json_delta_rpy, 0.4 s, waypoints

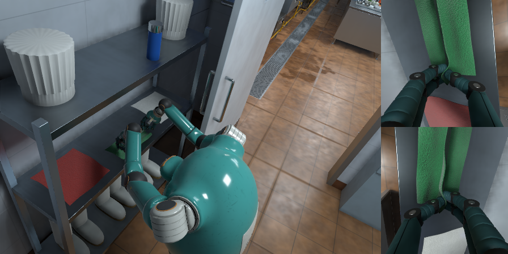R 551 -386 843, 44 8 -89, 87 18 45, 0, tips 0 -7 146, 12 2 147, -12 3 147. L 559 -175 839, 45 -15 -88, -83 28 -47, 0, tips 0 8 145, 12 -3 148, -12 0 147. Camera -134 662 1950, 27 -72 -64, -86 -48 18

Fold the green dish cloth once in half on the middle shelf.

{"right": {"position": {"x": 31.2, "y": -3.4, "z": -30.0}, "rotation": {"roll": -0.9, "pitch": 2.9, "yaw": -0.2}, "thumb": {"thumb_x": 0.0, "thumb_y": 24.8, "thumb_z": -14.3}, "index": {"index_x": 0.0, "index_y": -21.0, "index_z": -11.6}, "middle": {"middle_x": 0.0, "middle_y": -20.0, "middle_z": -10.7}}, "left": {"position": {"x": 31.5, "y": 3.0, "z": -32.1}, "rotation": {"roll": -0.8, "pitch": -2.4, "yaw": -3.5}, "thumb": {"thumb_x": 0.0, "thumb_y": -24.8, "thumb_z": -14.5}, "index": {"index_x": 0.0, "index_y": 21.4, "index_z": -11.9}, "middle": {"middle_x": 0.0, "middle_y": 19.6, "middle_z": -11.3}}}
